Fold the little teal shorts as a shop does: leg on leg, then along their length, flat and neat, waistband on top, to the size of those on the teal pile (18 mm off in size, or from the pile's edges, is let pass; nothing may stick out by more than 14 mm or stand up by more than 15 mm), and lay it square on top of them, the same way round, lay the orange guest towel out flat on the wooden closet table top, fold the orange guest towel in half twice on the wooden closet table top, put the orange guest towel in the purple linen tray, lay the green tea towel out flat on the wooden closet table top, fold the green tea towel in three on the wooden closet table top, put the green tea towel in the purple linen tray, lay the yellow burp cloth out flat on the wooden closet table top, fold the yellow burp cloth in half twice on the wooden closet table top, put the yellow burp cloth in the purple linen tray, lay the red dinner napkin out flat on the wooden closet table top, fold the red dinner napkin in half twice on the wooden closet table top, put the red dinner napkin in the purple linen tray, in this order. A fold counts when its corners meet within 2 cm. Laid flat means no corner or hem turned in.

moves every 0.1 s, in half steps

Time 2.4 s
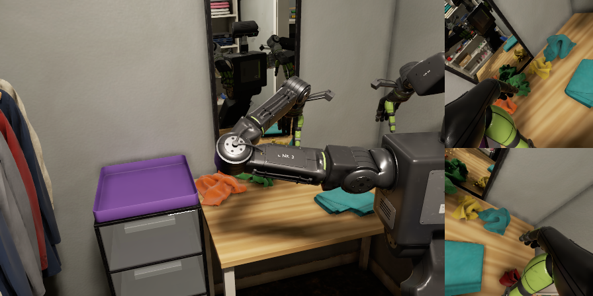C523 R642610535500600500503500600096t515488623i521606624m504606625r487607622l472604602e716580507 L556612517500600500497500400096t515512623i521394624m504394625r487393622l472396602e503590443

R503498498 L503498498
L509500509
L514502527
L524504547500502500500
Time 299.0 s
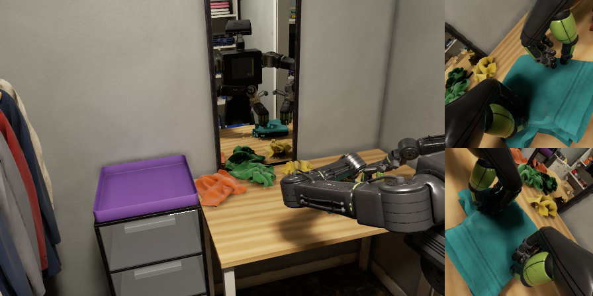C523 R641683543500600500422500562006t515536624i521557625m505558625r487558622l472560609e728616500 L610683531500600501494501400005t515463624i521444625m504444625r487442622l472440610e548629459

R500508497m499500500e497500502 L499514496
R503508498 L499512496m500498501
R502506499 L500508497i501498501
R502494499 L499496496m500497502
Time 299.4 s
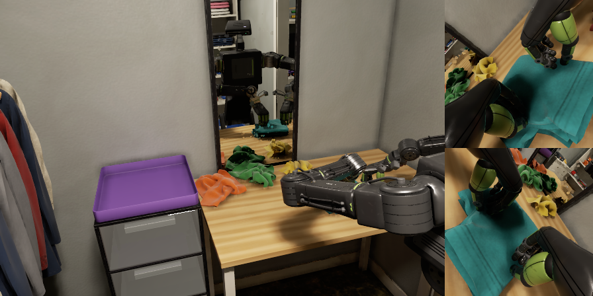C523 R641683543499600500422499562006t515536624i521557625m504558625r487558622l472560609e728616500 L610683531500600501494501400005t515464624i521444625m504444624r487442622l472440610e548628459

R503478498 L499482496
R503468498 L502472496i500498501
R504464492 L507466492
R515470467 L525470477i499500500m500500499
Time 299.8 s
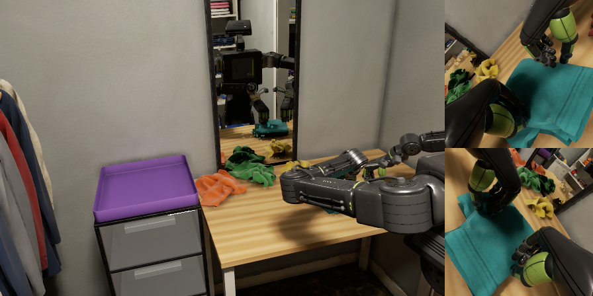C523 R642678542500600500422500562006t515536624i521557626m504558625r487558622l472560609e730614499 L611678530500600500494500400007t515463624i521442626m504441626r487442622l472440610e547626460

R526476441 L547476463i500501499m500501499
R530484436 L553484461
R525492449 L545492467
R514508472 L523508481
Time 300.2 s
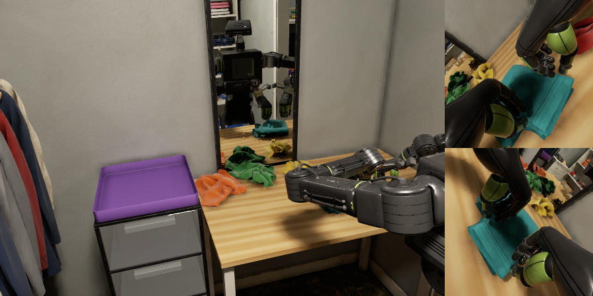C523 R648675531500600500422500562006t515536624i521557626m504558625r487558622l472560609e738613494 L622676523500600500494500400006t515463624i521443625m504442625r487442622l472440610e551626462

R503522490e500504500 L504524492
R499534498e494508505 L496536498e503514498
R499538498 L497542500
R500532497 L499532498
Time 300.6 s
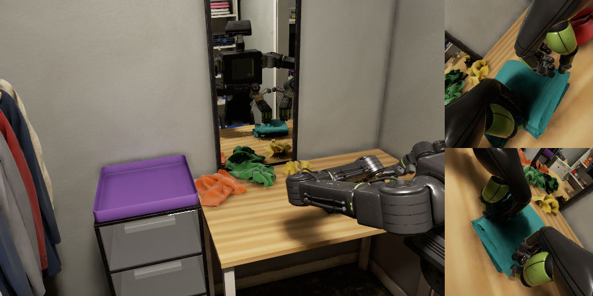C523 R648683531500600500422500562006t515536624i521558626m504558625r487558622l472560609e738615494 L622684523500600500494500400006t515463624i521443625m504442625r487442622l472440610e552629461

R501524494 L499524496
Lt500501500
L499510496
R500496497m501501501 L499496498i500499501
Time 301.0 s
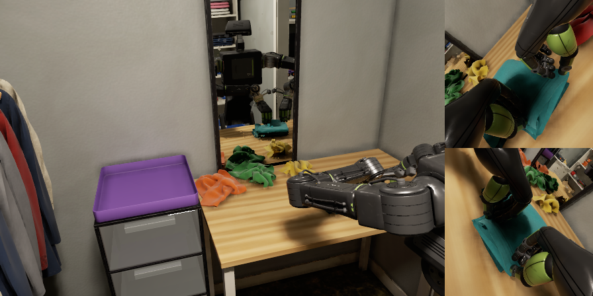C523 R648683531499600500422499562005t515536624i521556625m504556624r487558622l472560609e738616494 L622684523500600501494501400005t515463624i521444625m504443625r487442622l472440610e552631461

R501478494 L498478497
R502458496 L499456498
R500442497 L496440498
R499440506502504499500m499500500 L482440496e484464502
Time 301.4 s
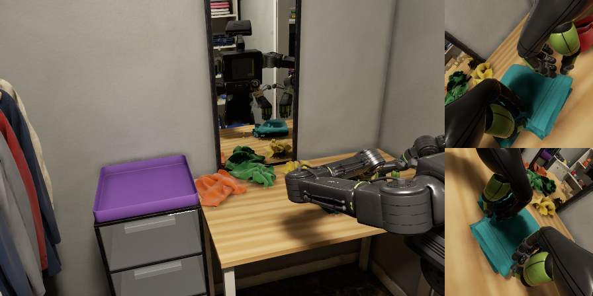C523 R648675531500600500422500563006t515536624i521557626m505557625r487558622l472560609e739613494 L621675523500600500494500400006t515464624i521442626m504442625r487442622l472440610e552627462

R499448518500508500500 L464448494
R498452538500508500500 L434452491
R496454552500508500500 L413454487
R497460550500508500500 L418462486
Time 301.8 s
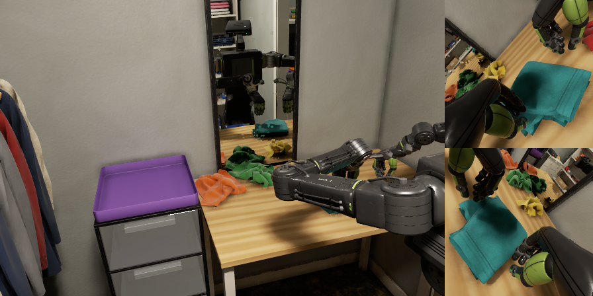C523 R648665540500600500426500568006t515536624i521557626m504557625r487558622l472560609e738609495 L607665522500600500494500400006t515464624i521442626m504442625r487442622l472440610e541621457

R500470537 L438472486
R501482519502502499500 L466484490
hold
hold
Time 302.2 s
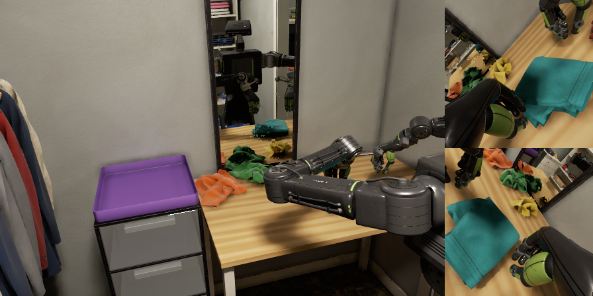C523 R648662544500600500427500569006t515536624i521557626m504557625r487558622l472560609e736607496 L600662520500600500494500400006t515464624i521442626m504442625r487442622l472440610e535619452

hold
hold
hold
R499500498
L499500498
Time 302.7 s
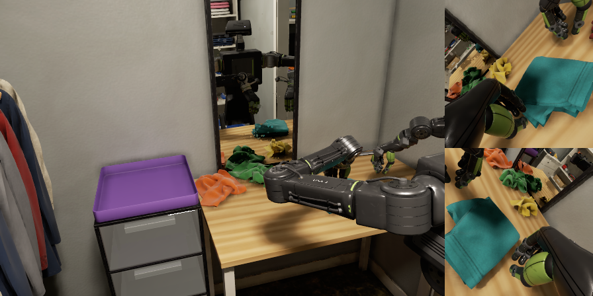C523 R648663544500600500427500569006t515536624i521557626m504557625r487558622l472560609e736608496 L600663520500600500494500400006t515464624i521442626m504442625r487442622l472440610e535619452

R499500498
hold
R498498497
hold
R489502505e489496508 L493500508
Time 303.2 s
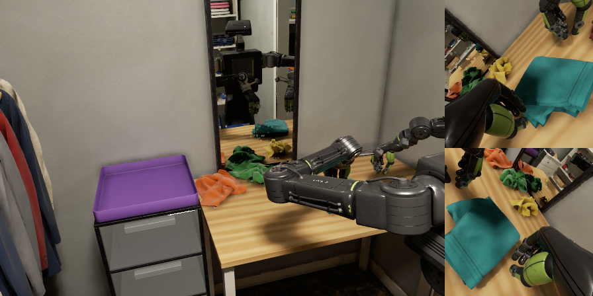C523 R648663544500600500427500569006t515536624i521557626m504557625r487558622l472560609e736608496 L600663521500600500494500400006t515464624i521442626m504442625r487442622l472440610e535619452

R471508521e465498520 L486506528e505496506
R447516539 L479516555e515496514
R425522557 L470524581e527502520
R423530564 L468536588e533512525
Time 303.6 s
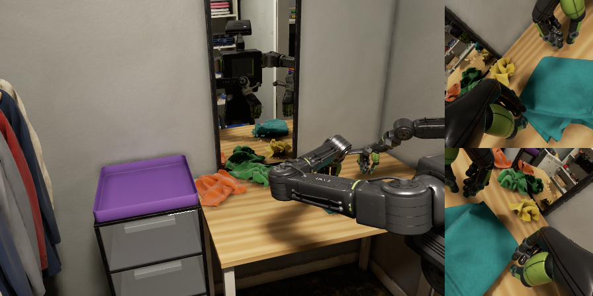C523 R636667554500600500427500569006t515536624i521557626m504557625r487558622l472560609e724608503 L595667534500600499494499400006t515464624i521442626m504442625r487442622l472440610e538619455

R430528561 L469532582e535510524
R444526546 L474528563
R458522533 L481522546
R474526519 L487526527
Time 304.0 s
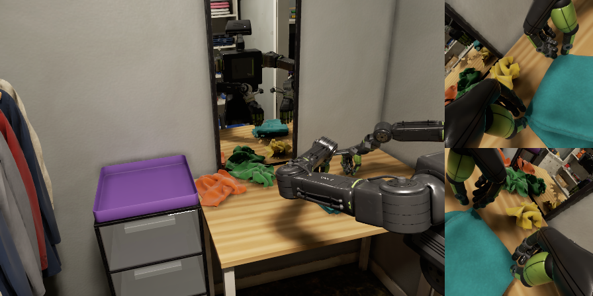C523 R624674564500600500427500569006t515536624i521557626m504557625r487558622l472560609e706613507 L590675548500600500494500400006t515464624i521442626m504442625r487442622l472440610e546622460

R489524508 L494526512
R497526500 L497528500
R500526497 L499528498
R500524497 L499528498
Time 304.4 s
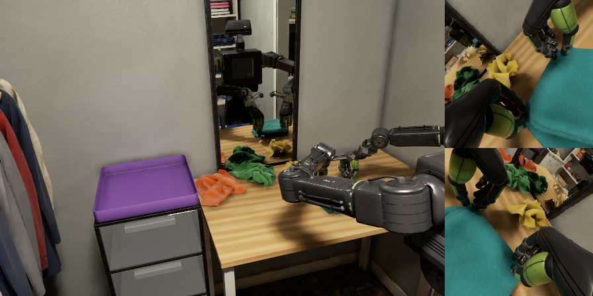C523 R624679564500600500427500569006t515536624i521557626m504557625r487558622l472560609e705615507 L589680549500600500494500400006t515464624i521442626m504442625r487442622l472440610e547624459

R500524497 L502528499
R499522496 L500524497
R502520496 L500520497
R502516496 L498518497
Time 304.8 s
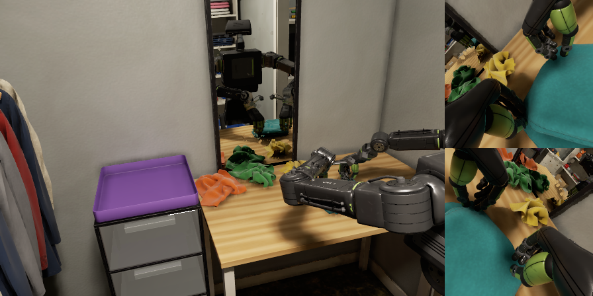C523 R624683564500600501427499569005t515537624i521557625m504557625r487558622l472560609e704618507 L590684549500600501494501400006t514464624i521443626m504442625r487442622l472440610e548627459

R500516497
Rm501501500 L498518497i500499500
Lt501500500m500501500
R501514494t500499501 L498518494
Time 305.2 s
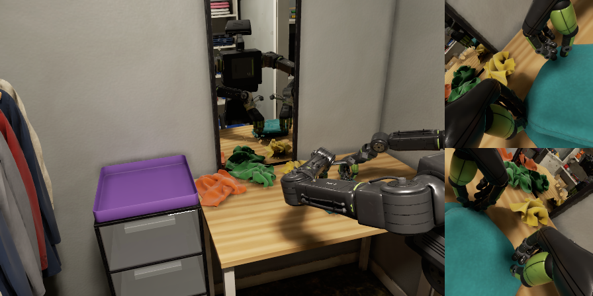C523 R624683564499600501427499569005t515537624i521557625m504557625r487558622l472560609e704618507 L590684549500600501494501400007t514464624i521443625m504442625r487442622l472440610e548627459

R502514493m500501501 L500518493t502499500
R504514492i501501500 L503518490
R505514489 L503518488
R503514488 L503518488t502499501
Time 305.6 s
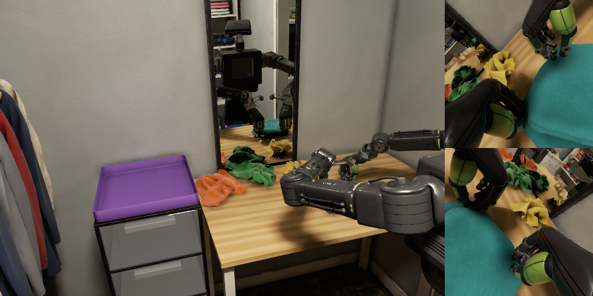C523 R624683564499600501427499569004t514538624i521557625m504558625r487558622l472560609e704618507 L590684548500600501494501400006t514463624i521442626m504442625r487442622l472440610e548627459

R505514489i500501501 L503518488t503500501
R505512489t502497501 L503514488t503501501
R503508490t502496501 L503510490m500501500
R503500490m499500500 L502500493t503503501i500502499
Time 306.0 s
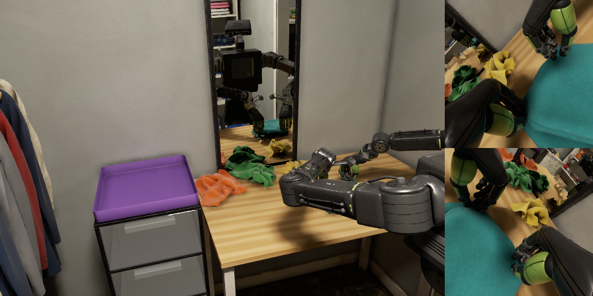C523 R624683563500600501427499569005t515538624i521558626m504558626r487558622l472560609e705618507 L590684548500600501494501400005t514461624i521441626m504443625r487442622l472440610e547627459

R504488492t502495501m499499500 L504488492t503504501
R502476493 L502474493t503504501i500503499
R501466494 L502462496e495476506
R502462493500502500500t499496500i500503500m500504500r500504500l500504500e504480502 L501458494t499504500i500497500m500496500r500496500l500496500
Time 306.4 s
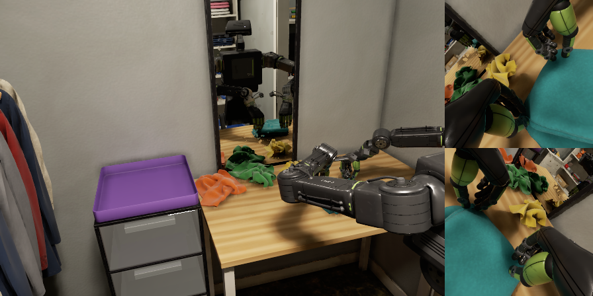C523 R625678562500600500427500569009t516534625i521558626m503557626r487558622l472560609e707616507 L591678547500600500494500400007t517465625i521444625m504443625r487442622l473440610e546625459

R507462490500504500500t499498499i500503499 L501458487i500495501
R516458481500506500500t499494499i500508499m501508499r500508500l500508500 L503456470t498507500i500491501m500491500r500492500l500493500
R531458465500506500500m501506500l500507500 L508458450t499506499l500494500
R545450450500506500500t500491500i500510500m500509500r500510500l500510500 L511452430t499509500i500491500m500490500r500491500l500491500
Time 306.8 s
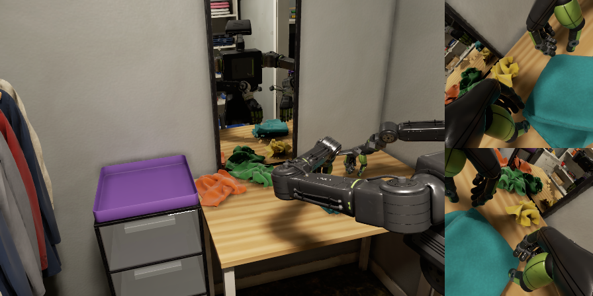C523 R630670557500600501430500572023t515528624i521566625m504566625r487566622l472568609e713611506 L592670540500600500494500400022t516472625i521435626m504434625r487434622l473432610e541620457

R555448440500508500500t500493500m500507500 L515448415t499507500i500493500r500493500l500493500
R555452443t500492500i500507500m500507500r500508500l500507500 L514452418t500508500i500492500m500493500r500492500l500492500
R546462454497504500500e552478479 L512462432
R529476472497504500500m500503500 L507476455e485488489
